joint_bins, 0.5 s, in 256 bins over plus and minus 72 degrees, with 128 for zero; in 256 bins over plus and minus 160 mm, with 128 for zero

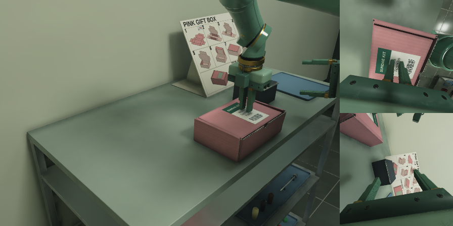R joints 65 68 -123 131 -43 -77 56, 402 -221 950, 93 34 -12, 12 0 99, 90. L joints 108 8 -128 92 -92 59 149, 457 29 909, 0 -5 -100, -100 0 0, 13. Torso joints 353. Base. Camera 42 743 1290, 64 -62 -45, -70 -72 1

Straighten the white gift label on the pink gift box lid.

128 128 128 128 128 128 128 209 129 123 128 127 126 129 133 161 128 128 128 128
